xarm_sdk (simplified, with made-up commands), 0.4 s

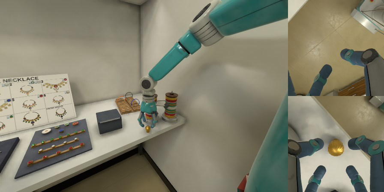R 470 -437 857, 0 0 -100, 20 98 0, 51, tips 0 -32 123, 32 0 123, 0 32 123, -32 0 123. L 445 283 1258, 0 0 -100, -17 -99 0, 23, tips 0 18 123, 96 0 109, 0 -18 123, -96 0 109. Base. Head -46 21. Camera 141 -67 1193, 65 -67 -36, -72 -70 0
right.set_servo_cartesian([469.8, -436.7, 857.0, -180.0, 0.0, 168.4])
right.set_gripper_position(341)
right.move_thumb(0.0, -32.3, 122.8)
right.move_index(31.9, 0.0, 122.9)
right.move_middle(0.0, 31.7, 122.9)
right.move_ring(-32.0, 0.0, 122.9)
left.set_servo_cartesian([445.3, 282.9, 1257.9, 180.0, 0.1, -9.6])
left.set_gripper_position(154)
left.move_thumb(0.0, 18.2, 123.0)
left.move_index(96.0, 0.0, 108.7)
left.move_middle(0.0, -18.1, 123.1)
left.move_ring(-95.9, 0.0, 108.6)
base.move(0.0, 0.0, 0.0)
head.move(-45.9, 20.8)

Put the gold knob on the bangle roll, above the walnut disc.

right.set_servo_cartesian([468.5, -438.0, 832.1, -180.0, 0.1, 168.4])
right.set_gripper_position(339)
right.move_thumb(0.0, -33.1, 122.9)
right.move_index(31.7, 0.0, 122.8)
right.move_middle(0.0, 31.6, 122.7)
right.move_ring(-31.8, 0.0, 122.8)
left.set_servo_cartesian([445.3, 282.8, 1258.1, 180.0, 0.2, -9.6])
left.set_gripper_position(156)
left.move_thumb(0.0, 18.3, 123.0)
left.move_index(96.1, 0.0, 108.6)
left.move_middle(0.0, -18.1, 123.0)
left.move_ring(-95.3, 0.0, 109.5)
base.move(-0.2, 0.0, 0.0)
head.move(-45.8, 20.8)
